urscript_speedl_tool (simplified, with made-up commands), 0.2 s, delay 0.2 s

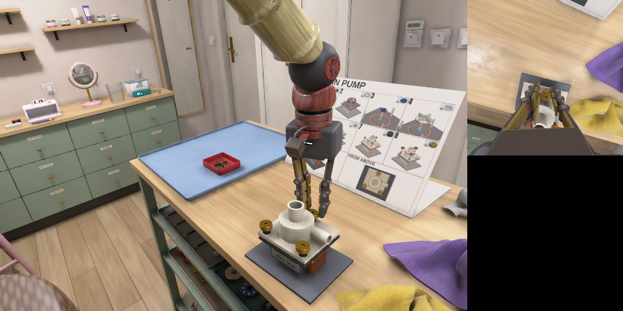R 126 367 515, 1 100 1, 84 0 -54, 23. Camera 466, -4 42 91, 99 11 0

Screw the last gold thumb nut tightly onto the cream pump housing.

speedl(in_tool([-0.003, 0.022, 0.000, 0.01, 0.00, 2.06]), a=5)
rq_move(226)
